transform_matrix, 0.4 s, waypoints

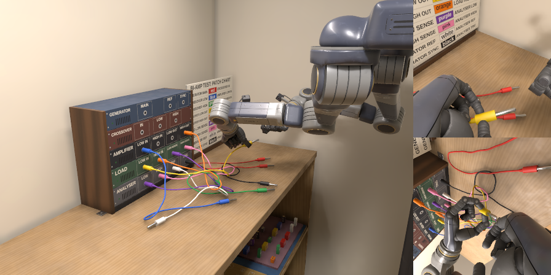R 454 -147 1030, 17 95 27, 17 24 -95, 12, tips 17 28 107, 17 66 108, 7 44 74, -10 41 66, -21 39 59. L 493 -104 923, -42 -48 -77, -83 54 12, 2, tips 18 -34 107, 18 -57 108, 7 -45 63, -10 -43 55, -22 -41 51. Base. Camera -133 907 1311, 61 -74 -28, -78 -63 -1
right matrix: 0.970 0.174 0.167 0.454 -0.207 0.240 0.948 -0.147 0.125 -0.955 0.269 1.030; gripper: 0.012; thumb: 0.017 0.028 0.107; index: 0.017 0.066 0.108; middle: 0.007 0.044 0.074; ring: -0.010 0.041 0.066; little: -0.021 0.039 0.059
left matrix: -0.358 -0.834 -0.420 0.493 -0.690 0.539 -0.484 -0.104 0.630 0.117 -0.768 0.923; gripper: 0.002; thumb: 0.018 -0.034 0.107; index: 0.018 -0.057 0.108; middle: 0.007 -0.045 0.063; ring: -0.010 -0.043 0.055; little: -0.022 -0.041 0.051
base: 0.000 0.000 0.000

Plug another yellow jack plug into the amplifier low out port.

right matrix: 0.970 0.174 0.168 0.454 -0.207 0.240 0.948 -0.148 0.125 -0.955 0.269 1.030; gripper: 0.013; thumb: 0.017 0.027 0.106; middle: 0.006 0.044 0.073
left matrix: -0.099 -0.918 -0.385 0.486 -0.723 0.332 -0.606 -0.094 0.684 0.218 -0.696 0.957; gripper: 0.001; thumb: 0.018 -0.043 0.102; index: 0.020 -0.049 0.103; middle: 0.007 -0.044 0.063; ring: -0.010 -0.044 0.055; little: -0.021 -0.041 0.051
